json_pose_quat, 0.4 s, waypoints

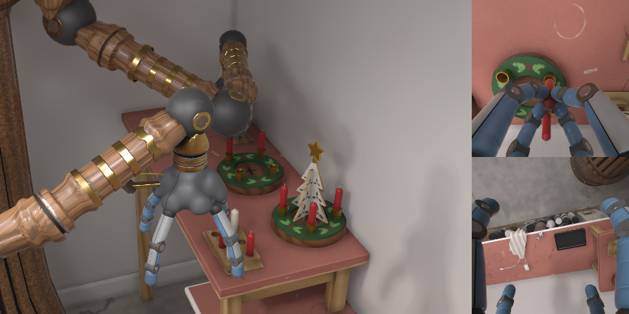R 677 -41 343, 0 0 -100, 0 100 0, 195, tips 0 -110 179, 109 0 179, 0 109 179, -109 0 179. L 267 678 142, 0 0 -100, -98 -21 0, 14, tips 0 15 178, 18 0 179, 0 -19 178, -16 0 179. Base. Camera 1312 -848 1147, -48 72 -51, 82 57 3
{"right": {"position": [0.677, -0.041, 0.343], "rotation": [0.001, 0.000, -1.000, 0.000], "gripper": 0.195, "thumb": [0.000, -0.110, 0.179], "index": [0.109, 0.000, 0.179], "middle": [0.000, 0.109, 0.179], "ring": [-0.109, 0.000, 0.179]}, "left": {"position": [0.267, 0.678, 0.142], "rotation": [0.001, 0.776, -0.630, 0.001], "gripper": 0.014, "thumb": [0.000, 0.015, 0.178], "index": [0.018, 0.000, 0.179], "middle": [0.000, -0.019, 0.178], "ring": [-0.016, 0.000, 0.179]}, "base": [0.000, 0.000, 0.000]}

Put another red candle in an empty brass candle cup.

{"right": {"rotation": [0.000, 0.000, -1.000, 0.000]}, "left": {"position": [0.267, 0.678, 0.133], "rotation": [0.000, 0.777, -0.630, -0.002], "gripper": 0.000, "thumb": [0.000, 0.004, 0.172], "index": [-0.001, -0.001, 0.168], "middle": [0.000, -0.002, 0.168], "ring": [0.001, 0.001, 0.169]}}
